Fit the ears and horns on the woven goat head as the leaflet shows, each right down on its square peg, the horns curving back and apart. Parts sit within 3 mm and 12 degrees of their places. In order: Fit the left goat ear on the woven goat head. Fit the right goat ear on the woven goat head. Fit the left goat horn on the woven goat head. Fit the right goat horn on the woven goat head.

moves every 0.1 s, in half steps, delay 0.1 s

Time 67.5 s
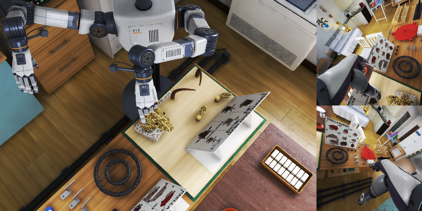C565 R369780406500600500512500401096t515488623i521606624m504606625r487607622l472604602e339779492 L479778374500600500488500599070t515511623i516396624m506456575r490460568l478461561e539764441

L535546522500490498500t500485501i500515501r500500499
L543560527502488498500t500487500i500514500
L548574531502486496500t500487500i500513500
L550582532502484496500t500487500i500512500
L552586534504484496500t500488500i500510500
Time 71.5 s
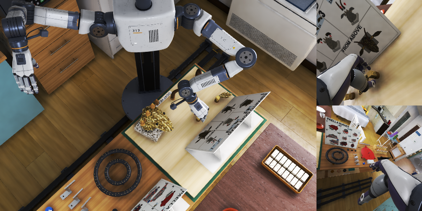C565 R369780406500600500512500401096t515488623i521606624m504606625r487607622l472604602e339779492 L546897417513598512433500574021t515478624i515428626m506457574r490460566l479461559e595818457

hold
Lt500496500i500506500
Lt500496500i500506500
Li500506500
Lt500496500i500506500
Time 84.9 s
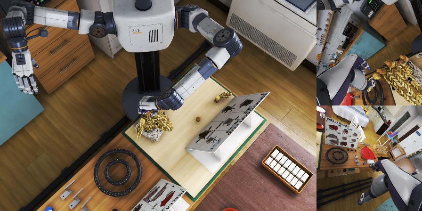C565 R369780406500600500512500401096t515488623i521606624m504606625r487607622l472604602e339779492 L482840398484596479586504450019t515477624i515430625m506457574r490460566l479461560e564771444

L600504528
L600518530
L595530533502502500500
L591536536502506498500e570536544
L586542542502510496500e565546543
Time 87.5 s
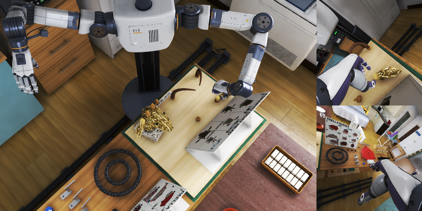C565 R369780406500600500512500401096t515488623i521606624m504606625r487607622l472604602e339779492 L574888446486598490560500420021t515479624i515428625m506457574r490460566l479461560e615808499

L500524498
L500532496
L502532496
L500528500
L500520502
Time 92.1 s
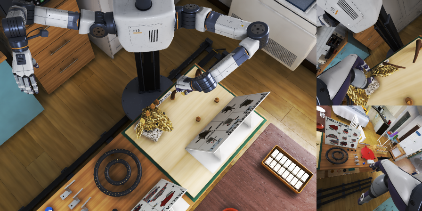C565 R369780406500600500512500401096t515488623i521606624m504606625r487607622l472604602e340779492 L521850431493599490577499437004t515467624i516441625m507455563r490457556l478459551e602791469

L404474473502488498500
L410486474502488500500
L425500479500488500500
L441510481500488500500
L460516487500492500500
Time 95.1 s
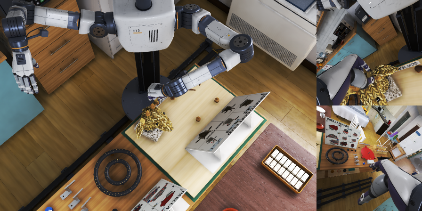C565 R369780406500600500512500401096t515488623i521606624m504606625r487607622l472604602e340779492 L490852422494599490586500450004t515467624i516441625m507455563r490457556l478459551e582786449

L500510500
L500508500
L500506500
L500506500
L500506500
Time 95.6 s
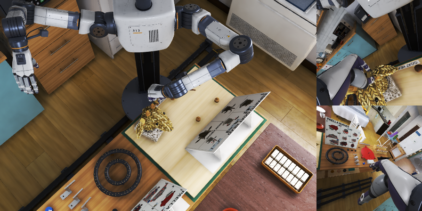C565 R369780406500600500512500401096t515488623i521606624m504606625r487607622l472604602e340779492 L490855422494599490586500450004t515467624i516441625m507455563r490457556l478459551e582787448

L500504500
L500504500
L500506502
L500506502
L500506500
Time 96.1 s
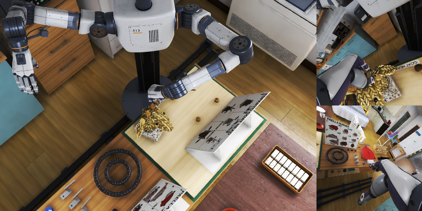C565 R369780406500600500512500401096t515488623i521606624m504606625r487607622l472604602e340779492 L490856422494599490586500450004t515467624i516441625m507455563r490457556l478459551e582788448

L500508500
L500510500
hold
L500500500
hold
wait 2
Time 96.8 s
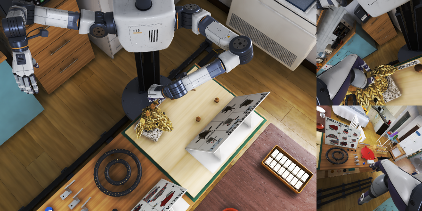C565 R369780406500600500512500401096t515488623i521606624m504606625r487607622l472604602e340780492 L490856422494599490586500450004t515467624i516441625m507455563r490457556l478459551e582788448

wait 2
Lt501487496i502513495
Lt500499500i500501500
Lt500502500i500498500
Lt500504500i499496500
Lt500507500i499492500m500500502r500501502l500500502
Lt500507500i499492500m500501505r500502504
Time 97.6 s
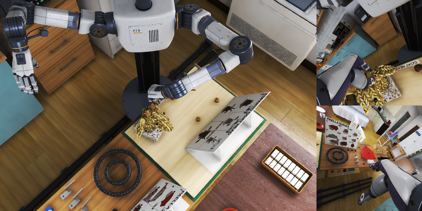C565 R369780406500600500512500401096t515488623i521606624m504606625r487607622l472604602e340779492 L490856422494599490586500450008t515470624i515439625m507455563r490457556l478459551e582788448

Lt500504500i500495500m500503506r501503505l501502505
Lt500501500m499501506r500501506l500501503
Ll501502504
Lm500499504r500500504l501501503
Lm500500502
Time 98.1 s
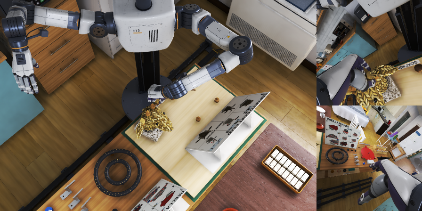C565 R369780406500600500512500401096t515488623i521606624m504606625r487607622l472604602e340779492 L490856422494599490586500450017t515476624i515431625m506457570r490459563l478461557e582788448

Lm500500502r500500502l500500502
Lm500500502
L500492500
L500474500
L504458500
L508446499502500498500
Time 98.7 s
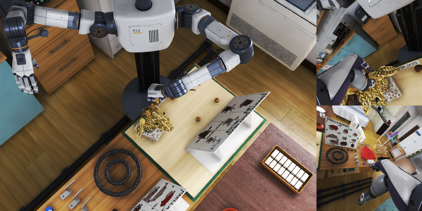C565 R369780406500600500512500401096t515488623i521606624m504606625r487607622l472604602e340779492 L490853422494599490586501450017t515475624i515431625m506457574r490460566l478461559e582787448

L524448501509500495500
L553458504519498490500
L579476505524498485500t500503500i500497500
L591496503526498485500
L595514501526500485500
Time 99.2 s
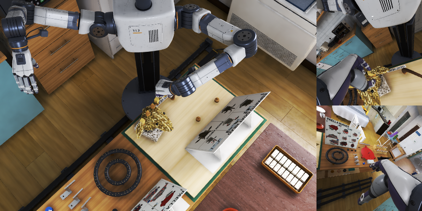C565 R369780406500600500512500401096t515488623i521606624m504606625r487607622l472604602e340779492 L503842424502600504587500451019t515477624i515430625m506457574r490459566l478461559e586783453

L591534499526500485500
L582552498526500483500
L570572498526500483500
L553586502526500485500e489532479
L531596508526498485500
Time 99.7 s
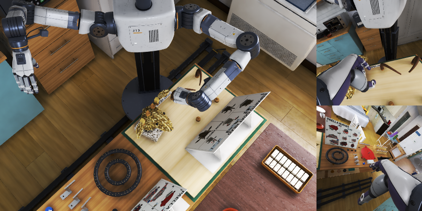C565 R369780406500600500512500401096t515488623i521606624m504606625r487607622l472604602e340779492 L525855425515595528587501451021t515478624i515428625m506457574r490460566l478461559e590790455

L508598513526498483500
L484596522526500483500
L463586529524500485500
L446576537524500485500
L438562542519500488500
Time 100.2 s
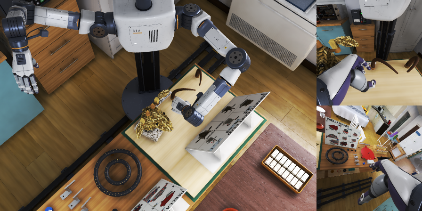C565 R369780406500600500512500401096t515488623i521606624m504606625r487607622l472604602e340779492 L523879431527582550588500452021t515478624i515428625m506457574r490460566l478461559e581802444

L437548546511498495500
L443536543504498498500
L458526539
L473520529500500500500
L489510513
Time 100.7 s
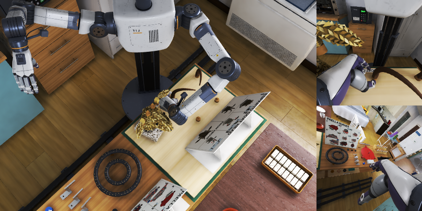C565 R369780406500600500512500401096t515488623i521606624m504606625r487607622l472604602e340779492 L509890442531576556588499453021t515478624i515428625m506457574r490460566l478461559e571811438

hold
L500500500
hold
L501504506
L504514514500500502500
L506524519
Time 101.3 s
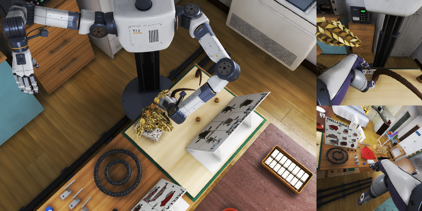C565 R369780406500600500512500401096t515488623i521606624m504606625r487607622l472604602e340779492 L508892444531577557588500453021t515478624i515428625m506457574r490460566l478461559e571812438

L508526519
L508522517
L506516513
L505512507
hold
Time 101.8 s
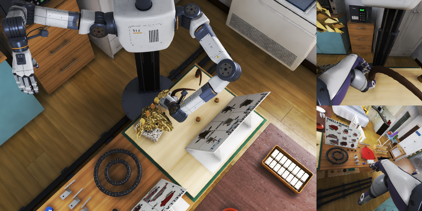C565 R369780406500600500512500401096t515488623i521606624m504606625r487607622l472604602e340779492 L510897448530577557588500453021t515478624i515428625m506457574r490460566l478461559e573815439

hold
Lt500495500i500505500
hold
Lt500495500i500505500
Lt500496500i500505500
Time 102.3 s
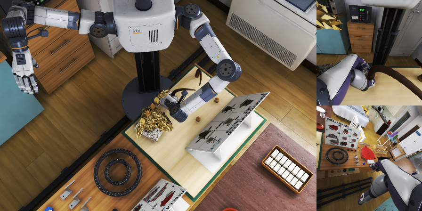C565 R369780406500600500512500401096t515488623i521606624m504606625r487607622l472604602e340779492 L511898449530577557588500453015t515474624i515432626m506457574r490460566l478461559e573815439

Lt500497500i500505500
Lt500497500i500505500
Lt500496500i500506500
Li500506500
Lt500496500i501506500
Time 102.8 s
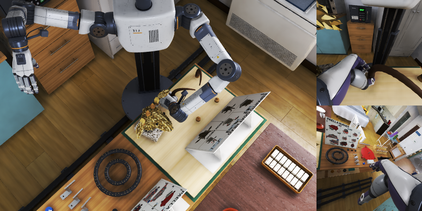C565 R369780406500600500512500401096t515488623i521606624m504606625r487607622l472604602e340779492 L511898448530577557588500453007t515470624i515439626m506457574r490460566l478461559e573815439

Lt500497499i501505498
Lt501487496i502513495m500500498r500500498l501500498
Lt502478492i503521491m500500497r500500497
Lt502475491i504523490m500500497l501499497
Lt503476491i505524490m500500497r500500497
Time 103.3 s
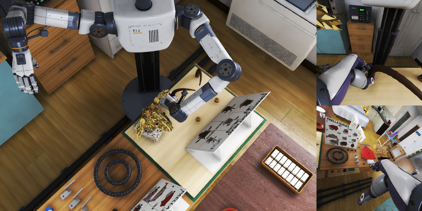C565 R369780406500600500512500401096t515488623i521606624m504606625r487607622l472604602e340779492 L511898449530577557588500453004t515468624i516442625m506457572r490460564l479461558e573815439

Lt503476491m500500497r500500497l501500498
Lm500500497l500500498
Lm500500497r500500497l500500498
hold
L500492502m500500497r500499497l500499498
L500484502
L500476502m500500497r500499498l500499498
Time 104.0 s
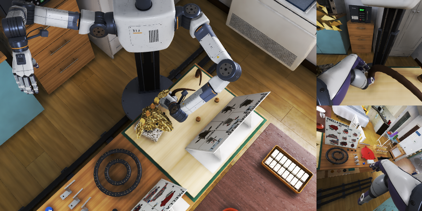C565 R369780406500600500512500401096t515488623i521606624m504606625r487607622l472604602e340779492 L511897449530577557588500453004t515468624i516442626m507456567r490459559l479460553e573815439

L500472502
L500472502
L502474502t504476491m500499499r499499499l500499499
L516478498500508500500
L532482498500516500500
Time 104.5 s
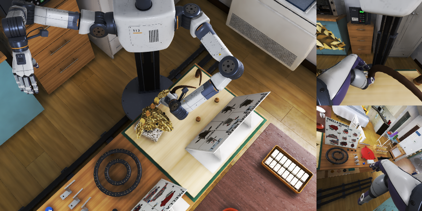C565 R369780406500600500512500401096t515488623i521606624m504606625r487607622l472604602e340779492 L511890449530577557588500453004t515468624i516442626m507456564r490458557l478459551e575810440

L544486495500524500500
L547490492502532500500
L545488491502536498500e485478492
L541486491500538498500
L541482489500540500500
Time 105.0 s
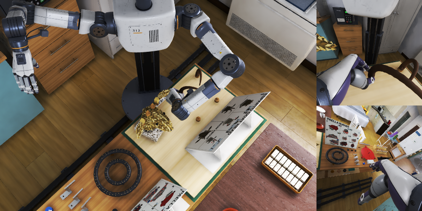C565 R369780406500600500512500401096t515488623i521606624m504606625r487607622l472604602e340779492 L522886447542577548575501434004t515468624i516442626m507455563r490458556l478458551e575806440

L541482487500540500500
L540480483500538498500
L536476482500538498500
L530474480500538500500
L528472481500540500500
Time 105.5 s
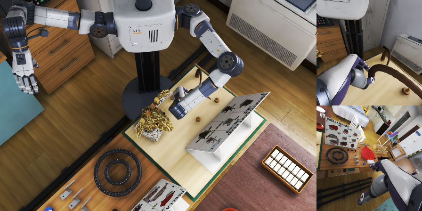C565 R369780406500600500512500401096t515488623i521606624m504606625r487607622l472604602e340779492 L533881443557577530546500411004t515468624i516442626m507455563r490458556l478458551e572801438

L524470479500540498500
L518468480500538498500
L512464478500538498500
L507462477500538500500
L501462476500538500500
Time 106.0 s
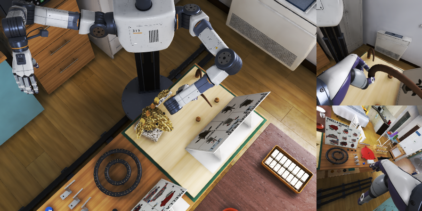C565 R369780406500600500512500401096t515488623i521606624m504606625r487607622l472604602e340779492 L539874437564577509515500401004t515468624i516442626m507455563r490458556l478458551e568794438

L495460474500538498500
L491460473500540498500
L487460473500538500500e470462498
L479460474500538500500e460446501
L473460475498538500500e454444501
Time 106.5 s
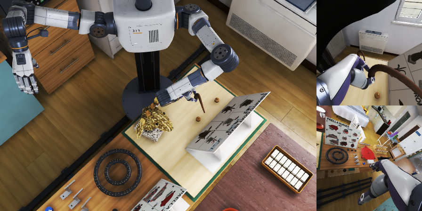C565 R369780406500600500512500401096t515488623i521606624m504606625r487607622l472604602e340779492 L538862428562577484475500403004t515468624i516442626m507455563r490458556l478458551e562786437

L469460475500538500500
L465460476500538500500
L461460476500538500500
L459462477498538500500
L457464477498538498500
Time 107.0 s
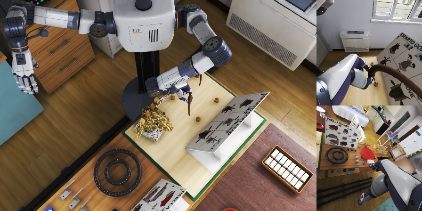C565 R369780406500600500512500401096t515488623i521606624m504606625r487607622l472604602e339779492 L529851421552577463443499418004t515468624i516442626m507455563r490458556l478458551e552775438

L453466477500538498500e459466509
L449470478500538500500e452452516
L449472478500538500500e457460515
L447474480500538500500e469474512
L450476482500538502500e479482509
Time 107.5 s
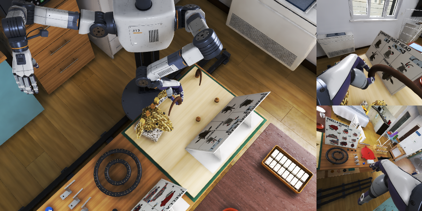C565 R369780406500600500512500401096t515488623i521606624m504606625r487607622l472604602e340779492 L515842414536576447418499443004t515468624i516442626m507455563r490458556l478458551e542765440

L451478482498538502500
L450482482498538500500
L452486484500538500500
L452488486500538500500
L454492485500538500500
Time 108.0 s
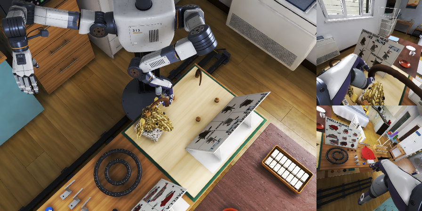C565 R369780406500600500512500401096t515488623i521606624m504606625r487607622l472604602e339779492 L501837409515576437403499475004t515468624i516442626m507455563r490458556l478458551e536762442

L458494487498538502500
L460498489500540502500
L463500490500538500500
L467504492500538500500
L471506493500540500500e524508497
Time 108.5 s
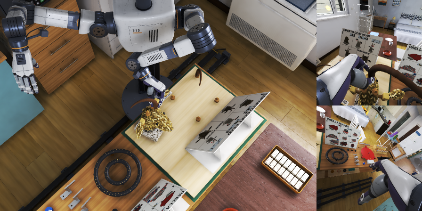C565 R369780406500600500512500401096t515488623i521606624m504606625r487607622l472604602e339779492 L489836405492576436401499511004t515468624i516442626m507455563r490458556l478458551e536760443

L477508493500540502500
L481512494500538502500
L485518496500532500500
L486522498500526500500
L490516499500516500500
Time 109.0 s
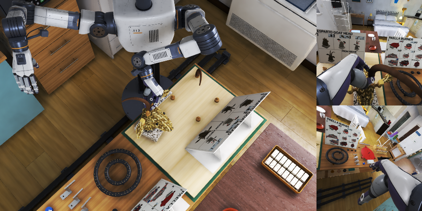C565 R369779406500600500512500401096t515488623i521606624m504606625r487607622l472604602e340779492 L482839404471577443410498544004t515468624i516442626m507455563r489458556l478458551e542762442

hold
hold
hold
L502500498498498502500
L502502496498496502500
L502504496498496500500
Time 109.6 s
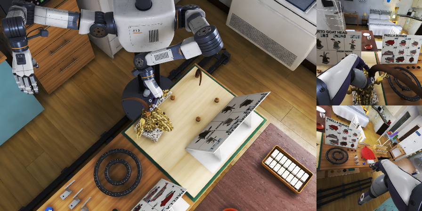C565 R369780406500600500512500401096t515488623i521606624m504606625r487607622l472604602e340779492 L480841403466576445413498550004t515468624i516442626m507455563r490458556l478458551e543763442

L500504498
L500504500
L500504500
L500504502
L500504502
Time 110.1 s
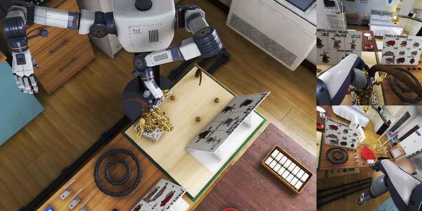C565 R369780406500600500512500401096t515488623i521606624m504606625r487607622l472604602e340779492 L480842403467576443412498548004t515468624i516442626m507455563r490458556l478458551e542764441

L502504500
L502504500
L502504500
L500504500
L500506500
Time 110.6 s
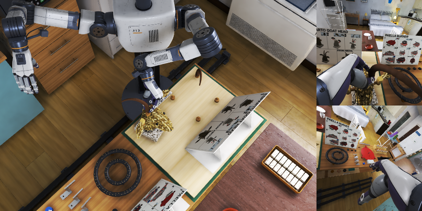C565 R369780406500600500512500401096t515488623i521606624m504606625r487607622l472604602e340779492 L481843403467576443412498548004t515468624i516442626m507455563r490458556l478458551e542765441

L500508498500498500500
L500510500
L502512500500496500500
L502512500
L500510500
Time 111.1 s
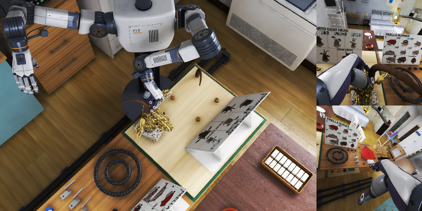C565 R369780406500600500512500401096t515488623i521606624m504606625r487607622l472604602e340779492 L480845403468576443412498547004t516468624i516442626m507455563r490458556l478458551e541766440

L500510500
L500508498
L500506498
L500506498500498500500
L500506498
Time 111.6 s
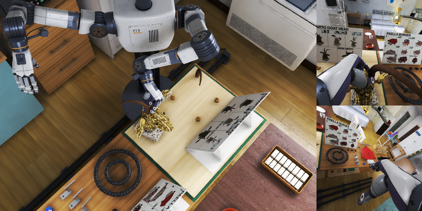C565 R369780406500600500512500401096t515488623i521606624m504606625r487607622l472604602e340779492 L480847403468576443411498546005t515468624i516443625m507455563r490458556l478458551e540768439

L502506498
L502508498
hold
L502510498
L502512498
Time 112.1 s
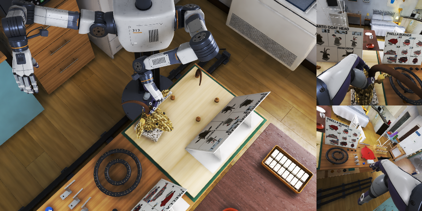C565 R369779407500600500512500401096t515488623i521606624m504606625r487607622l472604602e340779492 L480848403469575442411498546005t516468624i516443625m507455563r490458556l478458551e539768438

L500500498
hold
hold
hold
hold
hold
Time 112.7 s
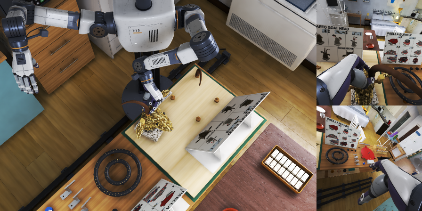C565 R369780406500600500512500401096t515488623i521606624m504606625r487607622l472604602e340779492 L480848403469575442411498546005t516468624i516443625m507455563r490458556l478458551e539768439

Lt502481494i503517493
Lt501493498i501506498
Lt500501500i500499500
Lt500503500i500497500
Lt500505500i499495500
Lt500508500i499489500m500500502r500500502l501502502
L500500500t500506500i499491500m500501507r500502506l500501503
Lt500501500i500495500m500501505r500500505l501502506
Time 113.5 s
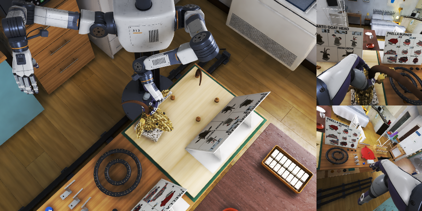C565 R369780406500600500512500401096t515488623i521606624m504606625r487607622l472604602e340779492 L480848403469576442411498546014t515474624i515436626m507455564r490458557l478459551e539768438

Lr500501503l500501504
Lm500501504r500500502
Lr500500502l500500502
Lr500500502
Lm499500502r500500502l501500502
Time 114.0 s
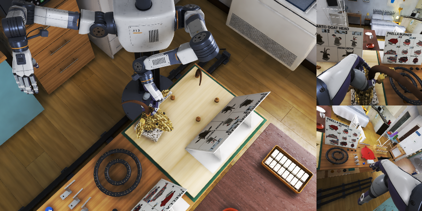C565 R369780406500600500512500401096t515488623i521606624m504606625r487607622l472604602e340779492 L480848403469576442411498546016t516476624i515431626m507457571r490459563l478461557e539768438

Lm499499502r500500503
Ll501500501
L502500502r500501503
L508494513
L515486526r501501502
L521476540500498500500r501500500
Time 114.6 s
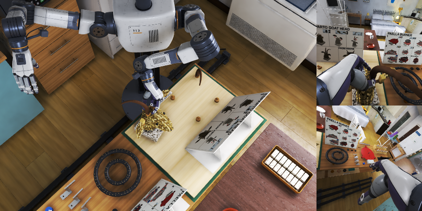C565 R369780406500600500512500401096t515488623i521606624m504606625r487607622l472604602e340779492 L481848404469576442411498546017t516476624i515431626m506457574r490460567l479461559e540768439

L522470548502492500500r500500499
L517470542502478498500
L512474535502468498500t500503500i500497500
L507476529504462498500
L507478529504460500500e464486506
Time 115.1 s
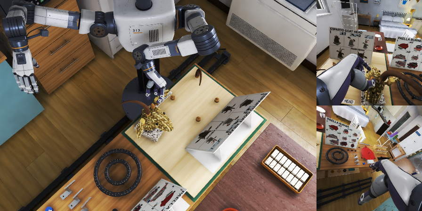C565 R369779406500600500512500401096t515488623i521606624m504606625r487607622l472604602e340779492 L487840416480576439404498529019t515477624i515430626m506457574r490460567l479461559e540763442

L509482529504460500500e461478513
L512482533502460500500
L512484535502460500500
L514486537504462500500e487506495
L519488538504462500500e497518488
